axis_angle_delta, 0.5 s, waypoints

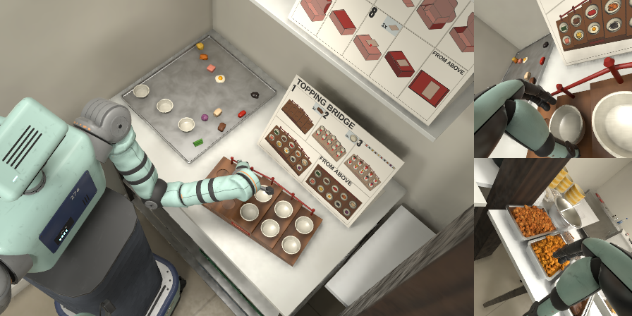R 390 -211 284, 0 0 -100, 100 0 0, 81, tips 13 -10 103, 18 89 104, 3 89 105. L 367 393 76, 0 0 -100, 50 -87 0, 63, tips 13 -1 104, 18 -77 106, 3 -77 106. Base. Camera 590 -222 1448, -18 44 -88, 90 44 3

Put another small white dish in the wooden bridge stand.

right position: 0.0 0.0 0.0; rotation: -0.85 -0.52 0.12 0.1
left position: -1.6 4.0 3.9; rotation: 0.65 0.73 0.21 0.1; gripper: 6.3; thumb: 0.0 0.0 0.0; index: 0.0 0.1 0.0; middle: 0.0 0.0 0.0
